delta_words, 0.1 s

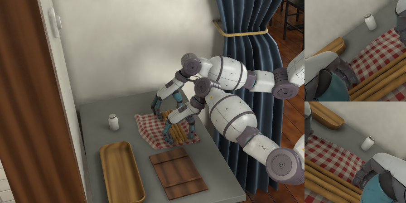R -13 1042 1596, -2 100 0, -98 -2 -19, 66, tips 23 16 153, 30 102 155, 6 102 154. L 28 1042 1408, -2 100 -1, 98 2 19, 67, tips 22 -15 153, 30 -102 155, 6 -102 154. Base. Camera 1912, -4 52 85, 100 9 0

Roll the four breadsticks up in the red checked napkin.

R right 30 down 2 away 6 tipaway 0 open 3t500497500i500500500m500500500 L right 28 down 2 away 6 tipaway 0 open 2t500501500i500500500m500500500
